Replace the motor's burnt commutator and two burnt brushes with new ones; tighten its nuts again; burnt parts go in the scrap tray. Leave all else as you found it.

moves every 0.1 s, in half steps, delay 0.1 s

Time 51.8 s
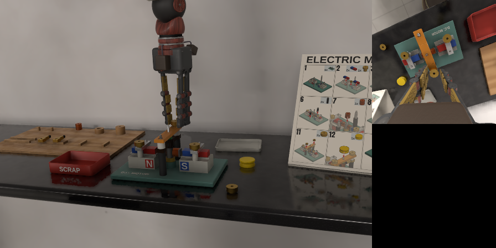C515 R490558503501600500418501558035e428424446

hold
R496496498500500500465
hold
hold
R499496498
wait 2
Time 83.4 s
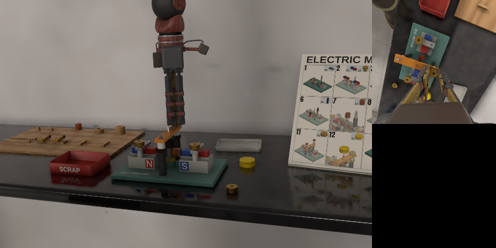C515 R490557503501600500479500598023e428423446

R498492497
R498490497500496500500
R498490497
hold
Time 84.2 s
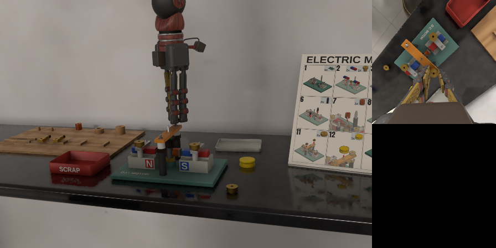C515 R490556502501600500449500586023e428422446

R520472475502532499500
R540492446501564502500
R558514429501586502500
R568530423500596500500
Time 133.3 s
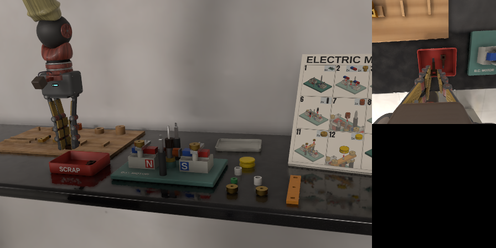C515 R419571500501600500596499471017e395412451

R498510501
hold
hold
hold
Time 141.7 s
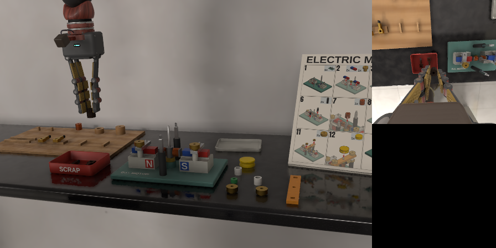C515 R434549501501600500596499471020e397401440

R456586507
R465574504
R475562501
R486542499
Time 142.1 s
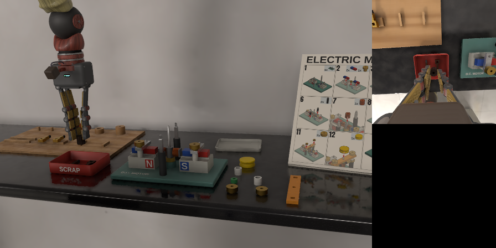C515 R426567503501600500596499471020e398410449

R495526499
R497510499
hold
hold
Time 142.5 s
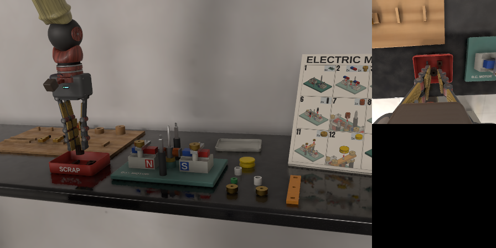C515 R425572503500600501596500471020e399414452

R498496497
R498498497
R498510497
R495522496
R495530496
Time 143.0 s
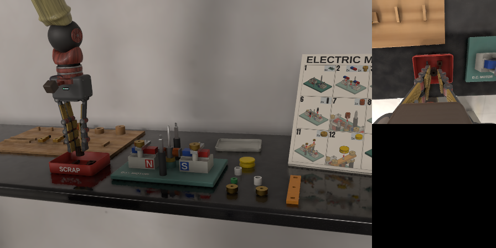C515 R425574503500600501596500471020e399415453

R496530498
R499524498
R498516497
hold
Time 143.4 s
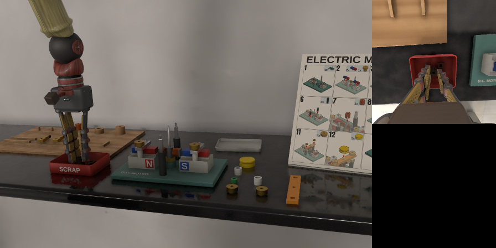C515 R425581503500600501596500471020e400420456

R498498497
hold
hold
R497498499499500498514
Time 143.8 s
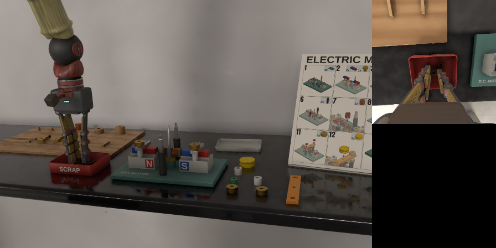C515 R425581502501600501596500471020e401420456

hold
R499498498500500500500
hold
R499496498
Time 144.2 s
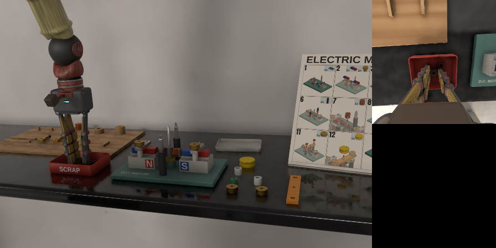C515 R425581503501600501596499471027e400421457

hold
R496492498
R496476498
R497456499
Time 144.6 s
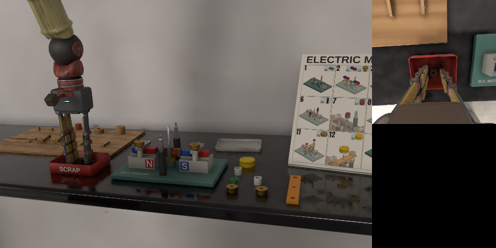C515 R425581502501600501596499471034e400420456

R498432501
R495420507
R490416531
R481428555
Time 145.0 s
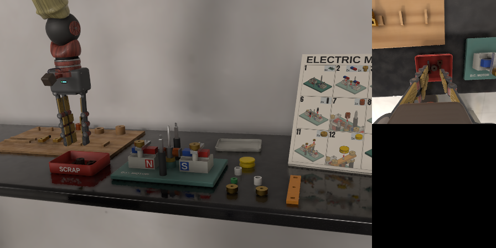C515 R424567504501600501596499471034e397412451

R474458582
R468490595
R466510601
R469512602
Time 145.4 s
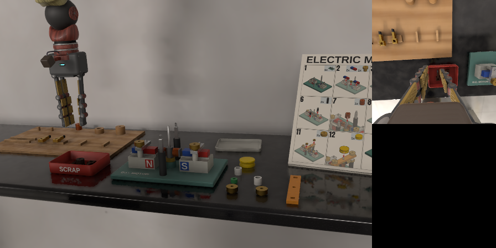C515 R419560522501600500596499471034e392412455

R467512598
R467512598
R467512598
R468514600
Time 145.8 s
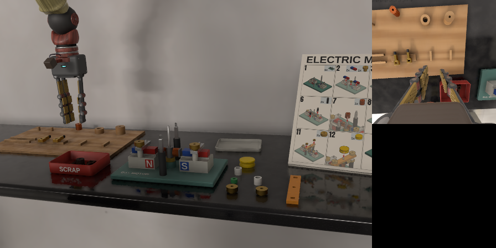C515 R412564544501600500596499471034e389421468

R466514601
R468514600
R468514600
R470514599
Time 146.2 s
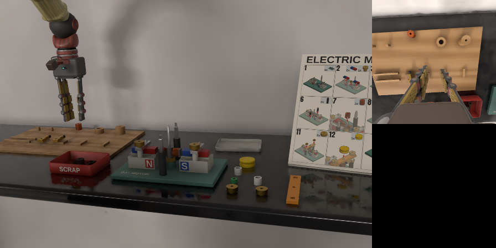C515 R405567565501600499596499471034e386435480

R469514594
R471514589
R475516572
R481516555
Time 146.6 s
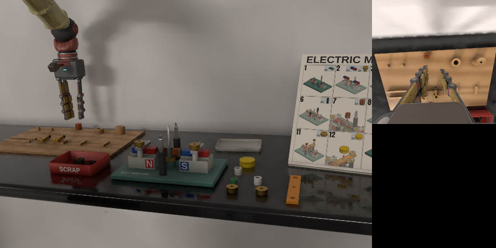C515 R399571586501600499596499471034e383453491

R489514532
R495510515
R499504503
hold
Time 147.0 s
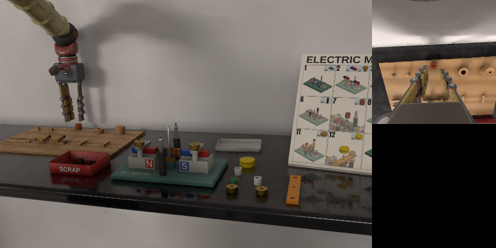C515 R397574592501600500596499471034e381464495

hold
hold
hold
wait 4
R503506510
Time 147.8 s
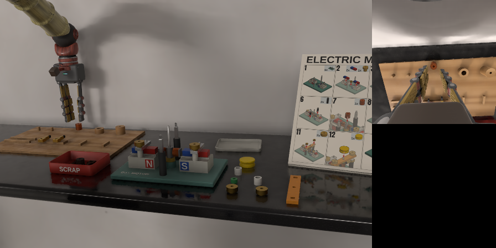C515 R397574593501600501596500471034e381465495

R505518520
R505530516
R502532503
R500518496
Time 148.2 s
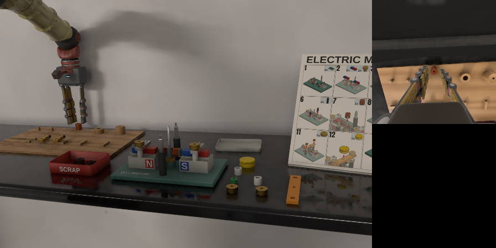C515 R397578596501600500596499471034e382474497

hold
R499492494
hold
hold
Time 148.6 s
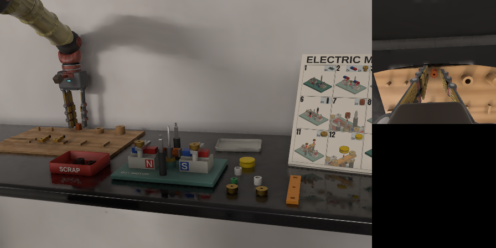C515 R398581596501600501596500471034e382475497

hold
R500496496500500500482
hold
R499496494
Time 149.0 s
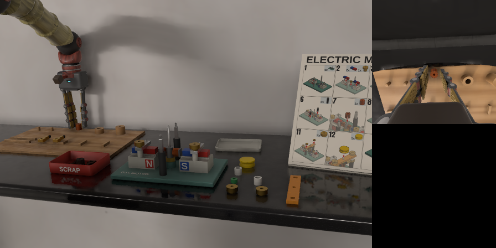C515 R398581596501600500596499471034e382476497

hold
hold
hold
hold
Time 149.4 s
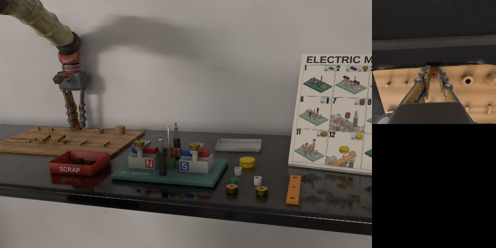C515 R398581596501600500596499471020e382476497

R499496494500500500494
R499482494
R500458496
R512440484
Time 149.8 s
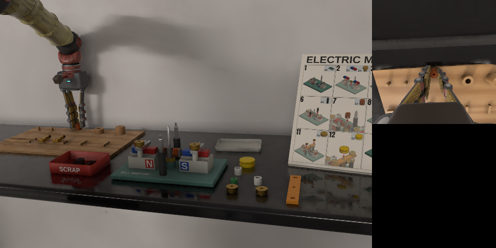C515 R398581596501600500596499471020e382475497

R529444458
R548456435
R560464421
R570472413
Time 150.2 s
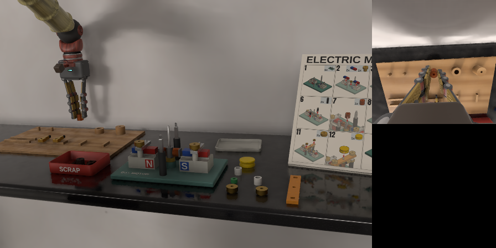C515 R403571589501600501596499471020e385458493

R571476412
R570476410
R569476411
R569474411
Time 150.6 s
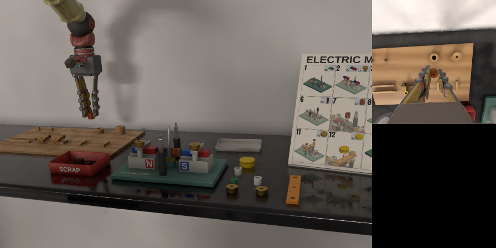C515 R418566571500600501596500471020e392442483

R570474410
R571474412
R569476411
R569474411
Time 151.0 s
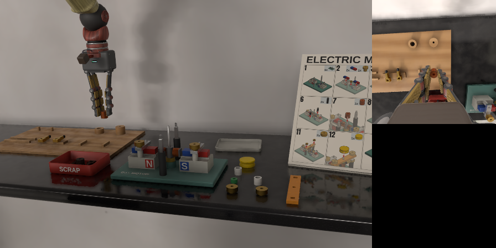C515 R434561552500600501596500471020e400430472

R569476411
R570474413
R569476411
R569474411
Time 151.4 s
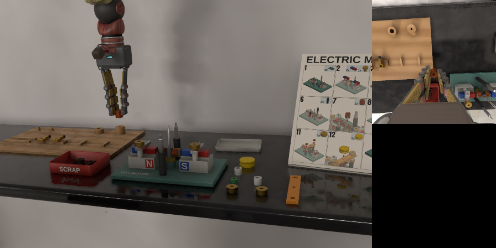C515 R449557534501600501596500471020e407422462

R569474411
R570474413
R569476411
R567476412
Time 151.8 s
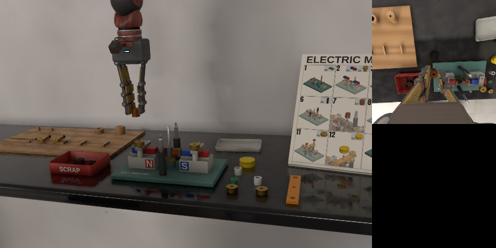C515 R464553516500600501596500471020e414416451

R568476414
R564480419
R555484428
R540494446
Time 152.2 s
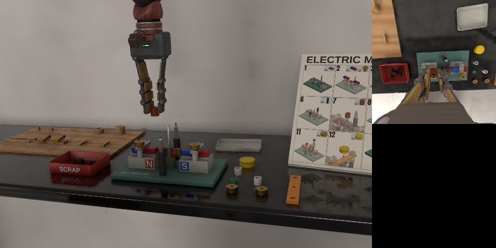C515 R479548498500600501596500471020e420413441

R525502464
R513508479
R504508491
R500506496
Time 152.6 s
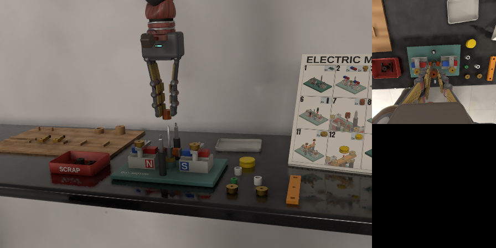C515 R486549489501600500596500471020e423413437

R499504498
R498502497
hold
hold
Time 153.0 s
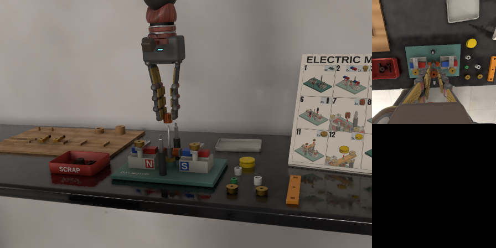C515 R486551489501600500596499471020e424414437

R497494499
hold
hold
hold
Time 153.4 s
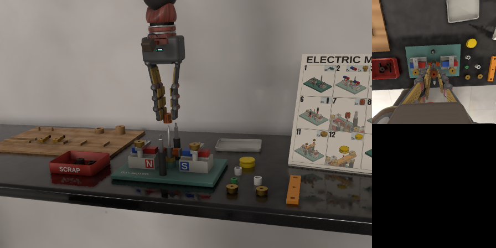C515 R486551489501600500596499471020e424414437

R496496498
hold
hold
R497496499
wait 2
R498498497
R500502496
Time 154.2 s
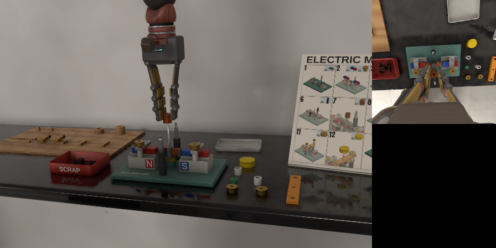C515 R486551490501600500596499471020e424414438

R500506496
R498506497
R497506499
R497506499
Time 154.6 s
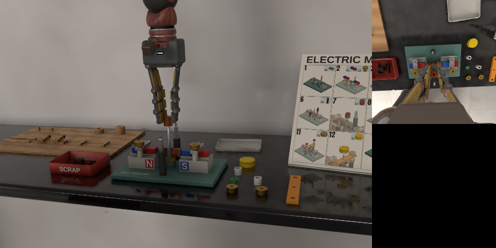C515 R486553489501600500596499471020e425415438

R496508498
R498508497
R498508497
R498506497
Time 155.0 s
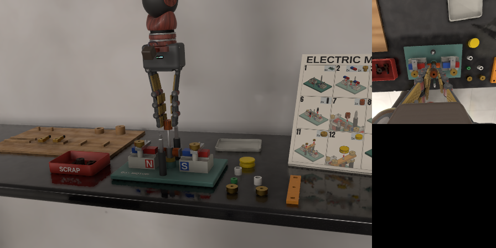C515 R486555489501600500596499471020e425416439

R498506497
R496506498
R496506498
R497506499
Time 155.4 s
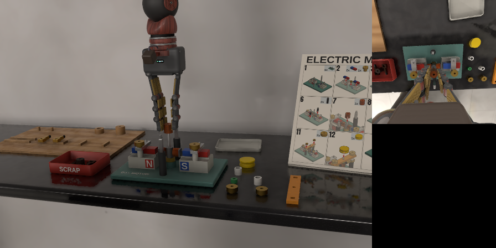C515 R486558489501600500596499471020e426417439

R499506498
R498508497
R498508497
R498506497
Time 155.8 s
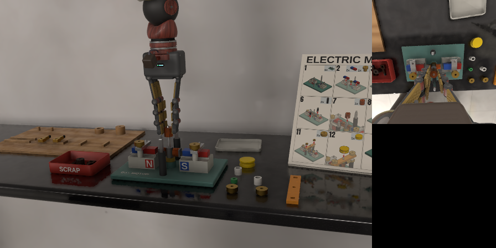C515 R486560489501600500596499471020e427418440

R499506498
R497506499
R496508498
R496506498
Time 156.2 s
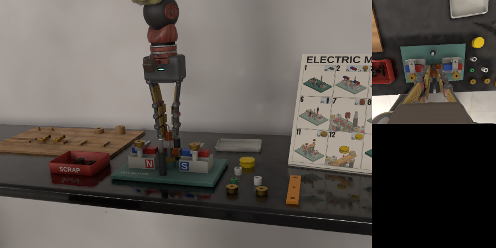C515 R486562489501600500596499471020e427420440

R498506497
R499506498
R499506498
R497506499
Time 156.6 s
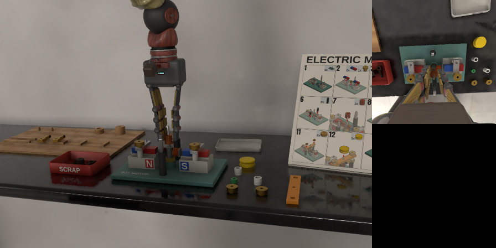C515 R486565489501600500596499471020e428421441

R496506498
R498506497
R498502497
hold
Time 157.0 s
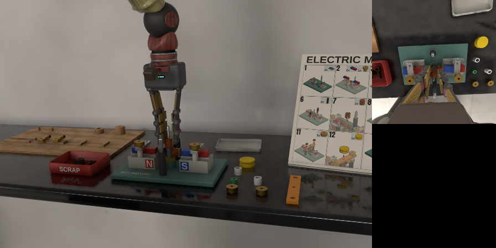C515 R486567489501600500596499471020e429422441

hold
R496496498500500500515
R498496497500500500510
hold
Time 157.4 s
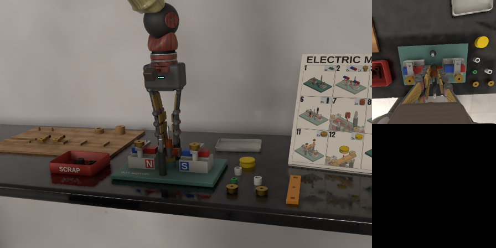C515 R486567489501600500596499471020e429423441

hold
R497496499
hold
hold
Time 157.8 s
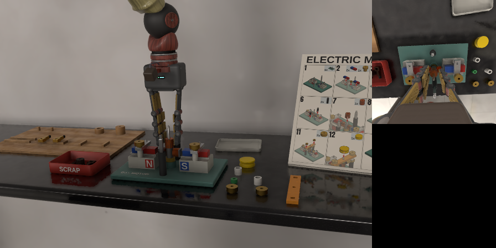C515 R486567489501600500596499471030e429423441

hold
R498494497
R498482497
R498468497
R499454498
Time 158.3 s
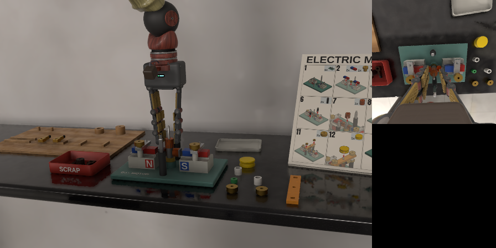C515 R486565489501600500596499471030e428422441

R497448499
R497444499
R494448501
R474462515
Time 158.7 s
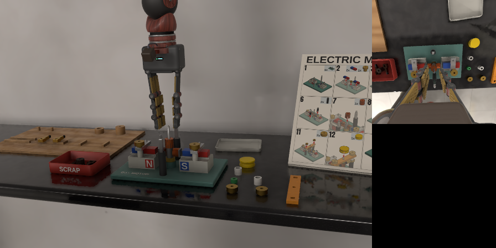C515 R486555489501600500596499471030e425416439

R447480533500498500500
R426498548
R416510554
R411516554
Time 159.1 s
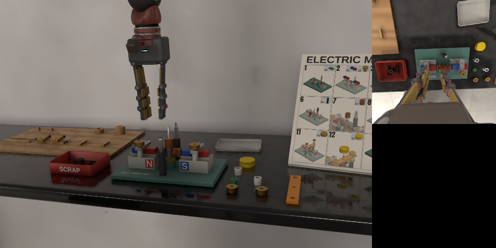C515 R474552497501600500596499472030e419413441

R412516556501498502500
R412516556
R412518556
R412518556503498501500
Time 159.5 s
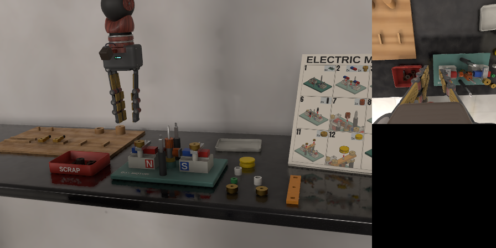C515 R456557510501600500596499473030e411414448

R412518556
R412518556500498500500
R412518556
R411518557501498502500
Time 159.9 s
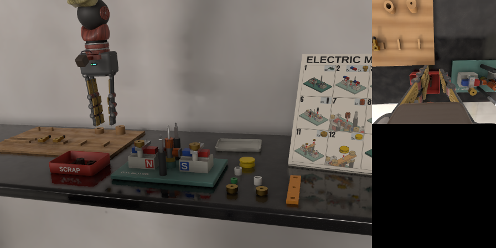C515 R438561522501600500597499474030e403416456

R411516557
R411518554
R412516556503498501500
R412516556
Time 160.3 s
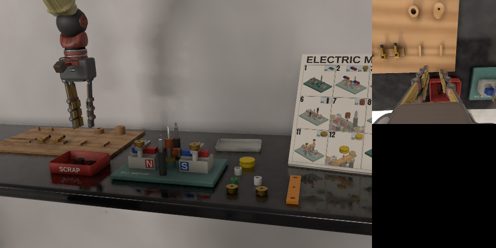C515 R419566535501600500597499475030e394420464

R413516558
R417518553500498500500
R423518550
R435520540501498502500
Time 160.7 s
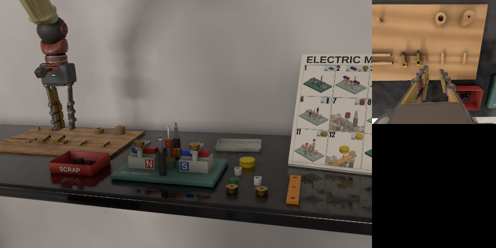C515 R401570547502600500597498476030e385426472

R451518531
R472516519
R486512508
hold
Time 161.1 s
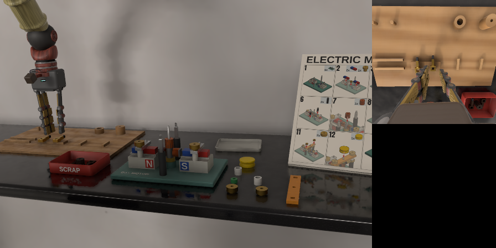C515 R392575553501600500597499477030e379432478

hold
R501496497
hold
hold
hold
